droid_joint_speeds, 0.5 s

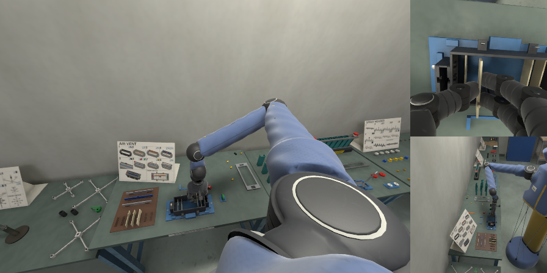R joints 79 61 -109 133 -70 -27 99, 487 -315 96, 8 0 -100, 50 86 5, 0, tips 0 -9 175, 15 10 178, -15 10 178. Torso joints 901. Base. Camera 122 -66 875, 61 -52 -60, -65 -76 0

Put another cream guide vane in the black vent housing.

[-0.01, 0.03, 0.03, -0.08, 0.05, 0.19, -0.11, 1.00, 0.000, 0.000, 0.000, 0.000, 0.000, 0.000, 0.000, 0.000, 0.000, 0.000, 0.000, 0.000, 0.000]
